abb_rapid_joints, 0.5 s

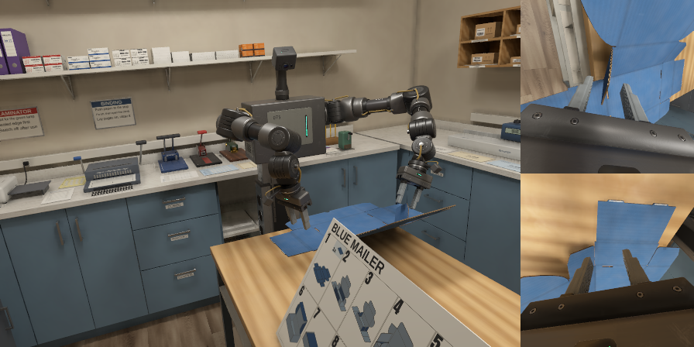R joints 101 15 -115 54 -73 36 20, 649 -191 103, -10 24 -96, -93 -37 0, 49. L joints 103 39 -121 87 -32 19 -45, 645 219 90, 24 -52 -82, -27 -85 45, 46. Torso joints 765. Base. Camera 1621 -594 594, -92 27 -29, 30 95 -8
T_ROB_R: MoveAbsJ [101.0,14.9,-115.1,53.9,-72.5,36.1,19.7], vmax, fine, tool0;
T_ROB_R: g_MoveTo 48.8;
T_ROB_L: MoveAbsJ [102.9,39.1,-121.1,87.3,-32.5,19.0,-45.3], vmax, fine, tool0;
T_ROB_L: g_MoveTo 45.6;
Set_torso [765.1];
Set_base [0.0,0.0,0.0];

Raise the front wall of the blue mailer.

T_ROB_R: MoveAbsJ [100.3,16.6,-111.2,65.0,-68.3,29.1,36.0], vmax, fine, tool0;
T_ROB_R: g_MoveTo 47.8;
T_ROB_L: MoveAbsJ [105.2,44.6,-120.2,101.3,-32.6,12.4,-36.7], vmax, fine, tool0;
T_ROB_L: g_MoveTo 35.6;
Set_torso [762.4];
